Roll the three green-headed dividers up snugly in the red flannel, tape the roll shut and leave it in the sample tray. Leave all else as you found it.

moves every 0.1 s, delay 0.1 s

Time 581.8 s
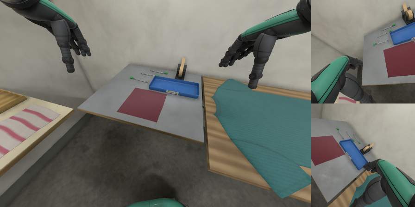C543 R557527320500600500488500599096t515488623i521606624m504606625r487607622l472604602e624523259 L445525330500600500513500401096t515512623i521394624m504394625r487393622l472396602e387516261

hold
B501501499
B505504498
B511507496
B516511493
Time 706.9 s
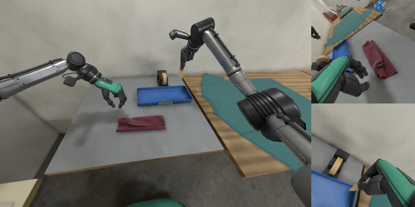C543 R540559393500600501504499600000t515540625i516552626m506545563r490543556l478542551e577546300 L456581340501600491401500488014t515468624i523439625m506438625r490460566l478461559e395536271

R475508455501502501500
R474508455501502500500
R474508455501503500500
R474509455e502513493
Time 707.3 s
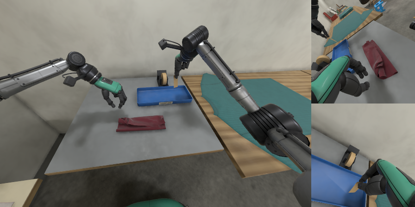C543 R528563373500600505508495600000t514540625i516552626m506545563r490543556l478542551e582558295 L456581340501600491401500488014t515468624i523439625m506438625r490460566l478461559e395536271

R474509455500502501500e500512494
R475508455501503501500e497512495
R474509455501503501500
R474508456501503500500
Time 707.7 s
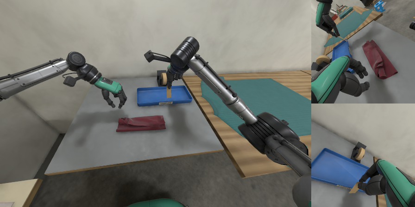C543 R519566357499600507511494599000t514540625i516552626m506545563r490543556l478542551e582561293 L456581340501600491401500488014t515468624i523439625m506438625r490460566l478461559e395536271

R474509457501503500500
R474509458501503500500e486508501
R473510458501502501500e494488509
R473509458501502501500e501463519
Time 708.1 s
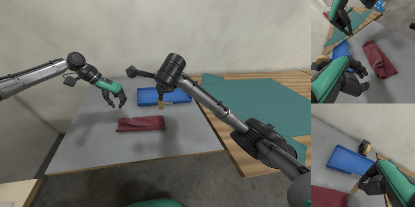C543 R507571337499600510516491598000t514540625i516552626m506545563r490543556l478542551e577564293 L456581340501600491401500488014t515468624i523439625m506438625r490460566l478461559e395536271

R475510459500503500500e499450523
R477511461500503500500e491451521
R480512465500502500500e485460516
R484513469e483471512
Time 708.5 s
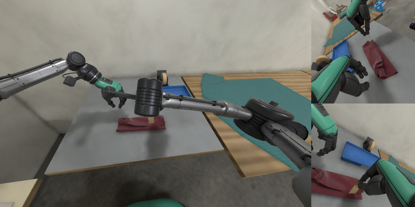C543 R497574323499599512519488597000t514540625i516552626m506545563r490543556l478542551e576550300 L456581340501600491401500488014t515468624i523439625m506438625r490460566l478461559e395536271

R489515475499501500500e485484507
R494515481e489494504
R497509489e495498501
Re499499501
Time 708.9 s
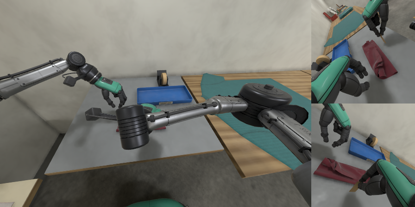C543 R492580312499599513521488597000t514540625i516552626m506545563r490543556l478542551e570542303 L456581340501600491401500488014t515468624i523439625m506438625r490460566l478461559e395536271

hold
hold
hold
R499503505500502501500
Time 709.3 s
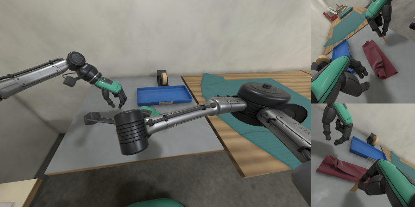C543 R492581311499599512521488597000t514540625i516552626m506545563r490543556l478542551e569541303 L456581340501600491401500488014t515468624i523439625m506438625r490460566l478461559e395536271

R498506510500504503500e501497500
R497508512499504503500e502494501
R497507512499504503500e501494501
R498506510e501495501
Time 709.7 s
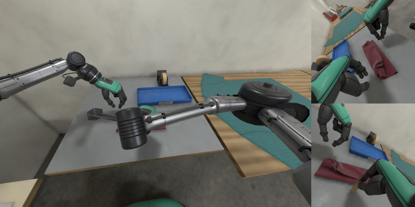C543 R491583314497599512525489596000t514540625i516552626m506545563r490543556l478542551e569540303 L456581340501600491401500488014t515468624i523439625m506438625r490460566l478461559e395536271

R499503508500502501500e501492501
R499501507e501491501
R499500507e501491501
R499500507e501494501
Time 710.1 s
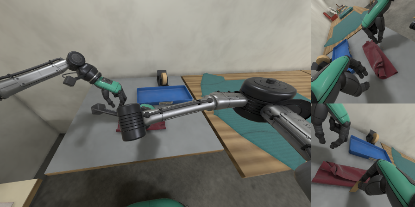C543 R490585319495599512528490595000t514540625i516552626m506545563r490543556l478542551e569537304 L456581340501600491401500488014t515468624i523439625m506438625r490460566l478461559e395536271

R499500507501500501500
R499500507
R499501507501500500500
R499502507502500500500
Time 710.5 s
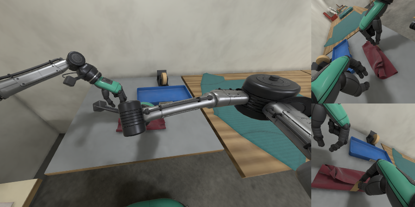C543 R490585321494599512528490595000t514540625i516552626m506545563r490543556l478542551e570536304 L456581340501600491401500488014t515468624i523439625m506438625r490460566l478461559e395536271

R499503507503499500500
R499503507503499500500
R499503507503499500500
R499502504502499500500
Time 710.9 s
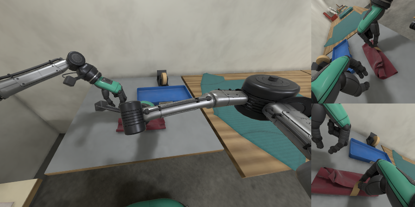C543 R490586325495599516527486595000t514540625i516552626m506545563r490543556l478542551e570536304 L456581340501600491401500488014t515468624i523439625m506438625r490460566l478461559e395536271

hold
hold
hold
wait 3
R500502503503499499500
